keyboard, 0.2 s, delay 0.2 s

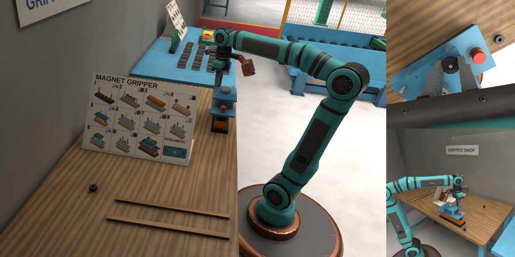R 185 577 1400, 0 100 0, 43 0 90, 24. Base. Camera 745, 6 52 85, 99 -11 0

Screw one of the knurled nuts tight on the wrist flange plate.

> w1 q22 z12
